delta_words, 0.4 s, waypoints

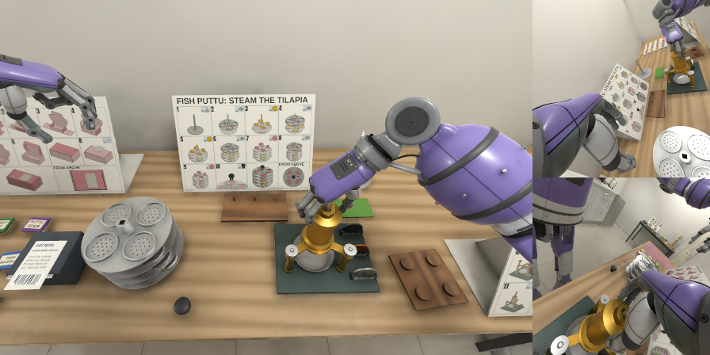R 121 405 269, 0 100 5, -96 1 -26, 59, tips 14 9 124, 24 83 125, 6 84 125, -10 43 56. L -356 257 350, 0 100 0, -77 0 -64, 52, tips 15 -13 125, 24 -80 125, 6 -80 125, -10 -40 66. Base. Head 0 48. Camera 621, 0 74 67, 100 0 0

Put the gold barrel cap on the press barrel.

R right 1 down 2 away 1 cw 30 tipleft 1 close 15t503528496i498486499m500486497r500500500 L right 0 close 1t500500500i500501500m500500500r500500500 B500500500 E500500
